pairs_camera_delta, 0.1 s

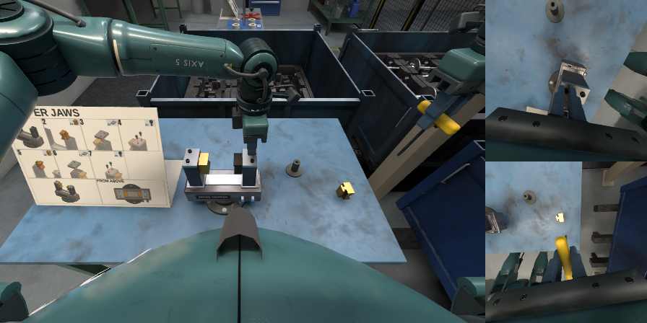R 354 -76 366, 0 64 77, 98 -15 12, 16. L 22 -33 490, 0 63 78, 5 77 -63, 8. Base. Head -1 51. Camera 566, 0 -63 -77

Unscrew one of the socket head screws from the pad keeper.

R: position x=+0 y=+0 z=+0 grip=-16 | L: position x=+1 y=+0 z=-1 rotation rx=-0.5 ry=+0.3 rz=+0.4 grip=+14 | base forward=+0 left=+0 turn_left=+0.0 | head pan=+0.0 tilt=-0.1
